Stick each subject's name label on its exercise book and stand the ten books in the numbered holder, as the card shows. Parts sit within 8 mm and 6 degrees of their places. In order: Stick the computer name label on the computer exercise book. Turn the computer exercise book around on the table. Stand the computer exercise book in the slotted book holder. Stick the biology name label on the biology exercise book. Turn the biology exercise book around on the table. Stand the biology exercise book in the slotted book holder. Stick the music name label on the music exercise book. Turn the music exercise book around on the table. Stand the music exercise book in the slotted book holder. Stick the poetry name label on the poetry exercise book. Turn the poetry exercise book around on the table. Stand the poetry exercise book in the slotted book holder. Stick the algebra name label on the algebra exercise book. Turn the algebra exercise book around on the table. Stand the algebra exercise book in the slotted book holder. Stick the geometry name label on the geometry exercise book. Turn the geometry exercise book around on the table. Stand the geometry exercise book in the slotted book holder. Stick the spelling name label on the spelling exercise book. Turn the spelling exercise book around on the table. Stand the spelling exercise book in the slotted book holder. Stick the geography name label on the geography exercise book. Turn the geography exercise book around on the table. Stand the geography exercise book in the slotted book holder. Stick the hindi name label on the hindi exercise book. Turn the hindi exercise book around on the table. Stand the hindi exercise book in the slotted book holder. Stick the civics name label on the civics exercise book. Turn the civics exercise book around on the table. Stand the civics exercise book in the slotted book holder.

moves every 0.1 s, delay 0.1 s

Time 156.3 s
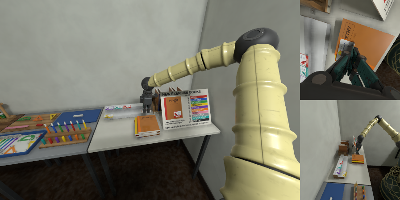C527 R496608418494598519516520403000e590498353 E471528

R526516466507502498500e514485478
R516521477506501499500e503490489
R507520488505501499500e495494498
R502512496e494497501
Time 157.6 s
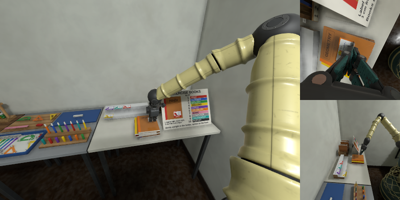C527 R506617405496595531513531406000e595492343 E471528

hold
hold
R499506496502500500500
R499513493503500500500
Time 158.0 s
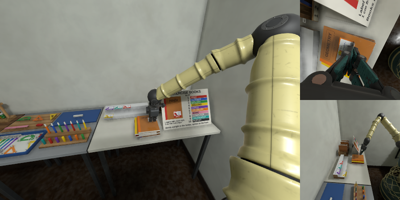C527 R506617405496595531513531406000e595492343 E471528

R500513491499500500500
R501510490493500499500
R502509491487500498500
R502510493483500498500e508522516
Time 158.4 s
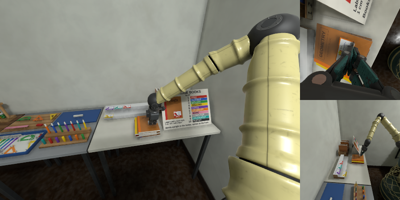C527 R506622402496596529513529405000e593492345 E471528

R501511496483500498500e509525518
R500511497484500498500e502523519
R499509499487500498500e499518515
R499507500491500499500
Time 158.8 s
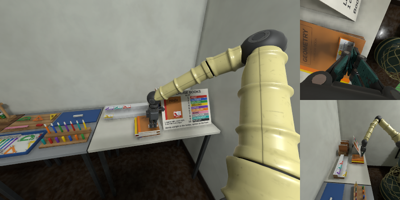C527 R506627399499600505514505401000e595501352 E471528

R499507499495500499500
R500509499498500499508
R500509499
hold
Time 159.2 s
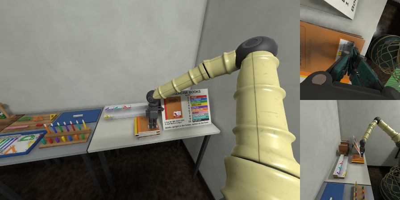C527 R506628400500600496514496401001e595504355 E471528

hold
R500505500
hold
hold
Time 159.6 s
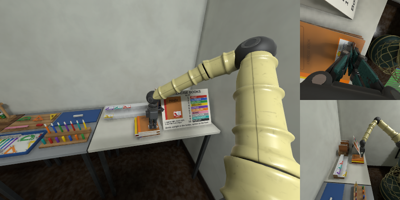C527 R506629400501600496514496401003e594504355 E471528

R500500499
R500494499500500500540
R500488501503500500540e505495494
R499484504505500501540
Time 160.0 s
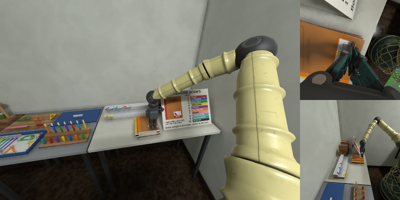C527 R506628399501600496514496401004e594504354 E471528

R497488511503500501540
R495495518501500500540
R494503521500500500540
R496508521500500500540e491509511
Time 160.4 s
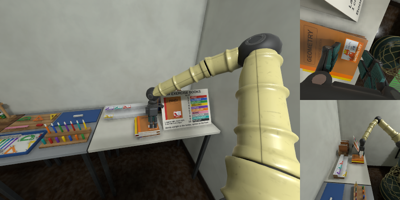C527 R505623404500600500514500401067e594502353 E471528

R497513516500500500521e492510512
R498517511e492509510
R499517506e494507508
R500516501e496506506
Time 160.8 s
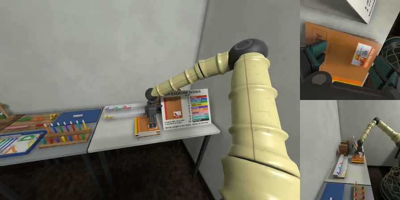C527 R504629411500600499514499401112e590506358 E471528

R500511500e497504504
R500507499501499500500e499503502
R499505498501494500500
R499505497500487500500
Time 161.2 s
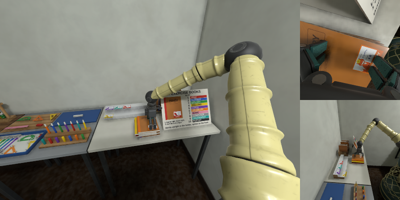C527 R504633412500600500514500401112e589508360 E471528

R499505496500479500500e506508503
R498505494500473500500e508511504
R496505494500468500500e507513505
R495505495500466500500e506513505
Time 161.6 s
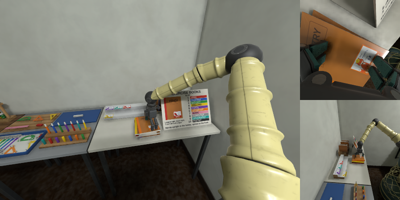C527 R503633410500600500541500409112e591511361 E471528

R494505496500464500500e505514506
R493505497500464500500e503514507
R492505498500464500500e501513507
R491505499500464500500e500512507
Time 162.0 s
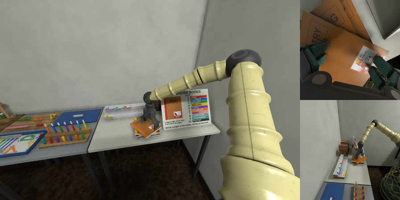C527 R500633409500600500581500441112e594515363 E471528

R491505499500464500500e499512507
R491505500500464500500e498512507
R491505499500464500500e498511507
R490505499500464500500e497511507
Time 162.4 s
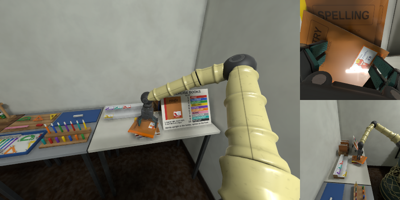C527 R496633408500600500600500490112e593519365 E471528

R490505498500464500500e498510506
R490505497500464500500e497510506
R489505496500464500500e497510506
R489505495499464500500e496509506
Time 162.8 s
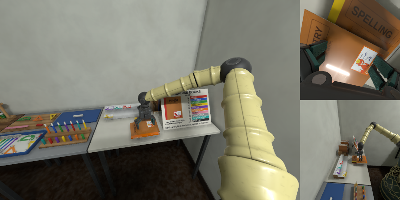C527 R492633408501600500591499542112e592523368 E471528

R489505495499464500500e496509506
R489505495500465500500e496508506
R491505494500468500500e497508505
R493505494499471500500
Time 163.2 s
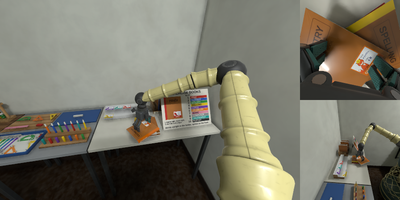C527 R487633406501600501558499582112e590526370 E471528

R496505495499477500500
R497505496499484500500
R498505498499491500500
hold
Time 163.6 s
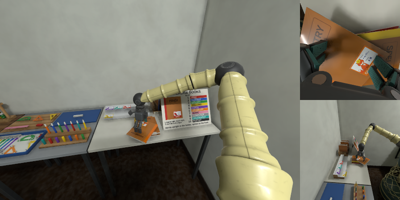C527 R485633404500600500528499596112e589527371 E471528

hold
R500492498501499500500
R499479495505498499491e503489493
R497469491513496497500e499477489
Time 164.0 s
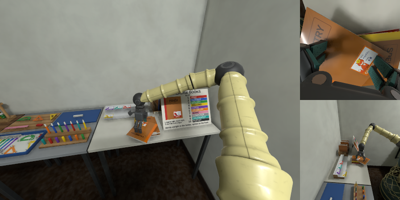C527 R485632403500600501525499597112e590526370 E471528

R495469486520494494487e491466486
R494476484524494492500e480463487
R494485482525495492489
R493488480525497491500
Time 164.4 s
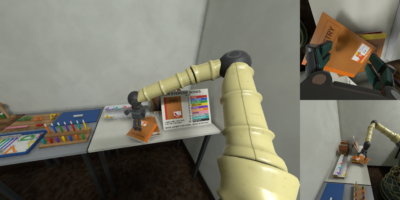C527 R483620399507596527517472594094e586514365 E471528

R492490476524500490483e449467492
R488491470523505491500e440478498
R487493465522510493476e428482498
R488497459521513495500e423490500
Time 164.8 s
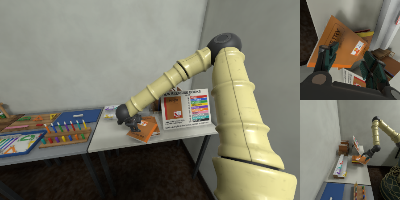C527 R479615388519578559511438578068e566500362 E471528

R489500454520513496500e418497498
R492508457520512497500e412502495
R496518466521509496500e408512493
R499524478520506495487e412518490
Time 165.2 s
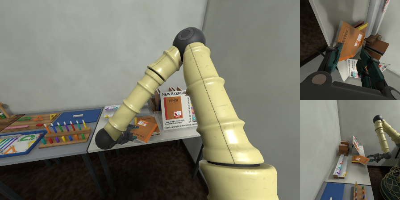C527 R475616370535556576519417552049e531498361 E471528

R501524491516503495500e424514484
R502517499510501496500e446507482
R501508500
R500502500501501499500
